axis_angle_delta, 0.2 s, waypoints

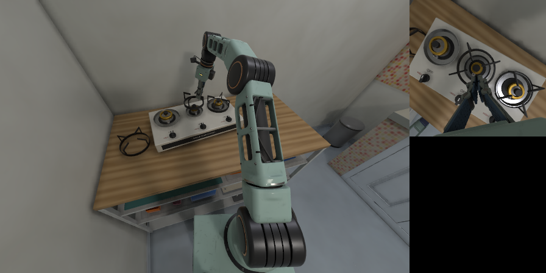R 708 142 1069, 10 22 -97, 91 -43 0, 3. Camera -2 132 1513, 66 -2 -75, -3 -100 0

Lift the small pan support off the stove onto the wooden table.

position: 0.0 0.0 0.2; rotation: 0.96 -0.24 0.15 0.2; gripper: 0.0
